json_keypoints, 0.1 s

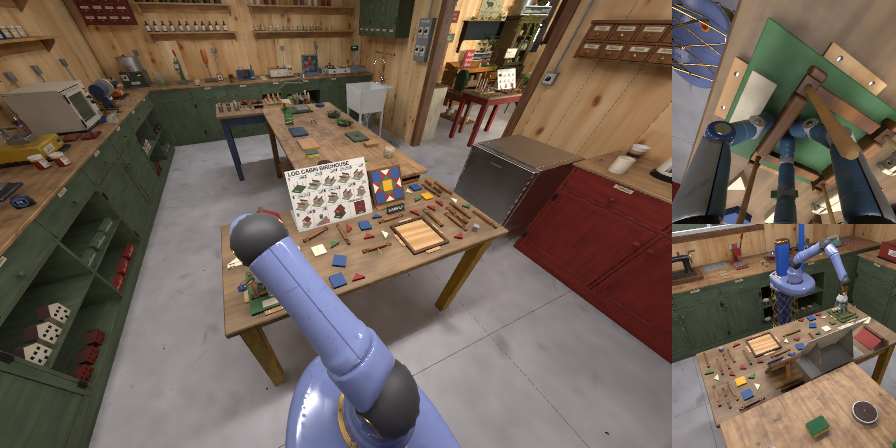R 547 134 33, -2 -1 -100, 100 -4 -2, 18, tips 0 -22 147, 9 11 143, -10 11 144. Base. Head -26 42. Camera 16 115 786, 67 -32 -67, -43 -90 0
{"arm": {"points": [548.9, 135.5, 152.5, 527.6, 135.1, 32.9, 565.6, 133.7, 32.2], "thumb": [0.0, -22.4, 147.1], "index": [8.5, 11.0, 143.3], "middle": [-10.3, 10.6, 143.5]}, "base": [0.0, 0.0, 0.000], "head": [-0.450, 0.732]}

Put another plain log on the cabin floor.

{"arm": {"points": [548.9, 135.6, 179.2, 517.4, 135.6, 59.8, 576.0, 133.5, 58.7], "thumb": [0.0, -29.4, 146.1], "index": [22.5, 14.0, 145.3], "middle": [-22.3, 14.6, 145.5]}}
